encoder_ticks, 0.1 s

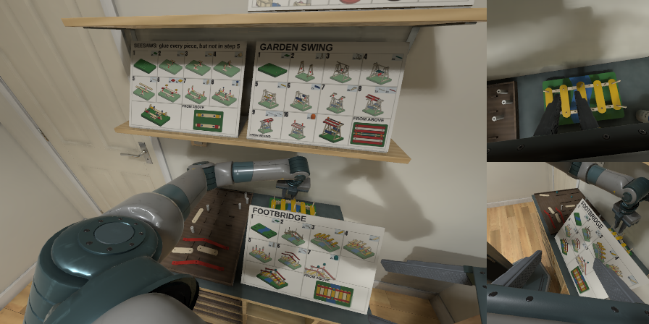R joints 53 44 -41 142 -87 78 -3, 393 -61 344, -1 71 -71, 100 1 0, 113. L joints 56 39 -63 99 -137 95 80, 687 285 124, 32 19 -93, 50 -87 0, 30. Torso joints 822. Base. Head 42 36. Camera 121 58 743, 60 54 -59, 67 -74 0
2653,2552,1587,3669,1058,2937,2014,113,2686,2487,1337,3174,491,3125,2954,30,822,0,0,2048,2525,2458

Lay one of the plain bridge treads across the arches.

2654,2552,1587,3670,1057,2937,2015,113,2672,2533,1343,3207,516,3106,2918,30,822,0,0,2048,2525,2458
